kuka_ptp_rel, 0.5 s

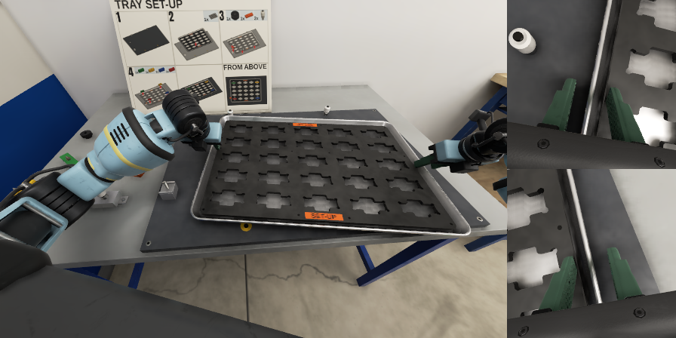R joints 81 42 -34 77 -128 82 8, 678 -394 38, 48 6 -88, 13 -99 0, 36. L joints 82 38 -48 102 -140 93 52, 616 255 39, 50 7 -86, 15 -99 0, 36. Torso joints 405. Base. Camera 192 17 433, 66 15 -73, 22 -98 0

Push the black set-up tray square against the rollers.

R: GRIP(21.3)
L: PTP_REL {A1 -0.05, A2 0.04, A3 0.01, A4 0.03, A5 -0.02, A6 -0.05, A7 0.01}
L: GRIP(23.6)
